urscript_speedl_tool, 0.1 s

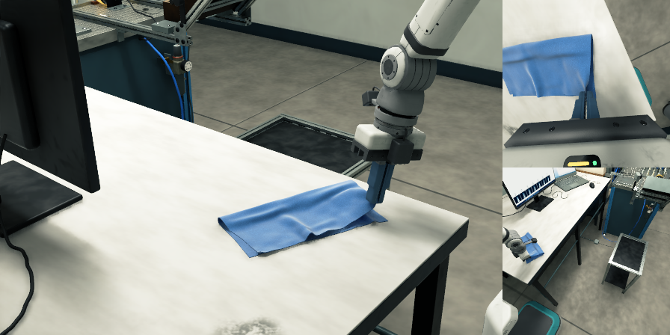R 193 573 983, -19 98 -8, 90 21 39, 2. Camera 616, -2 46 89, 100 3 0

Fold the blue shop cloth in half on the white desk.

speedl(in_tool([-0.021, 0.000, 0.020, 0.00, 0.00, 0.00]), a=5)
rq_move(252)
